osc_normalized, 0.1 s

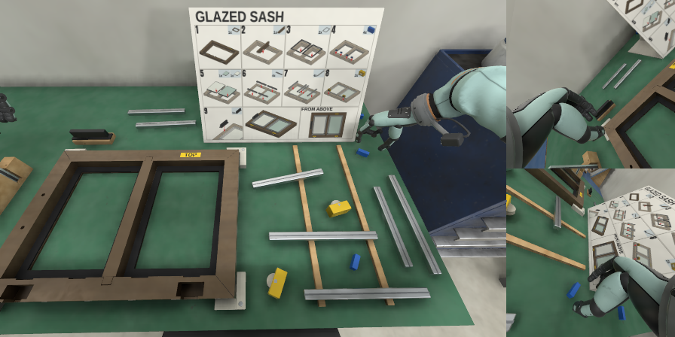R 520 -313 40, 0 -1 -100, 52 86 -1, 27, tips 13 12 104, 13 66 106, 5 37 63. L 437 399 200, 0 -1 -100, -100 1 0, 20, tips 13 -23 105, 18 -56 105, 4 -55 106. Base. Camera 183 -2 430, 56 -2 -83, -3 -100 1

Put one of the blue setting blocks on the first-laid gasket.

[-0.012, 0.017, -0.039, 0.007, 0.000, -0.007, 0.33, 0.000, 0.000, 0.000, 0.000, 0.000, 0.000, 0.000, 0.000, 0.000, 0.000, 0.000, 0.000, 0.000, 0.000, 0.000, 0.50, 0.000, 0.000, 0.000, 0.000, 0.000, 0.000, 0.000, 0.000, 0.000, 0.000, 0.000, 0.000]
